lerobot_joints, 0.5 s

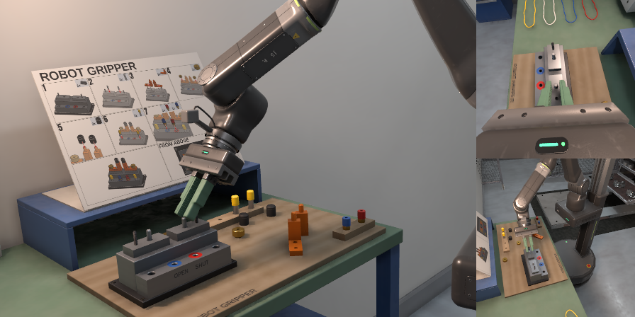R joints -19 44 80 53 44 87, 584 272 979, 16 64 -75, 97 -24 0, 15. Torso joints 515. Base. Camera -28 998 1308, 55 -80 -25, -83 -55 -6
{"j1.pos": -19.2, "j2.pos": 44.4, "j3.pos": 80.4, "j4.pos": 53.3, "j5.pos": 43.5, "j6.pos": 86.9, "grip.pos": 14, "t1.pos": 514.9, "forward.pos": 0.0, "left.pos": 0.0, "turn_left.pos": 0.0}

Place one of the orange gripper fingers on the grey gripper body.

{"j1.pos": -16.2, "j2.pos": 38.0, "j3.pos": 82.0, "j4.pos": 42.0, "j5.pos": 52.4, "j6.pos": 89.1, "grip.pos": 45, "t1.pos": 514.9, "forward.pos": 0.0, "left.pos": 0.0, "turn_left.pos": 0.0}
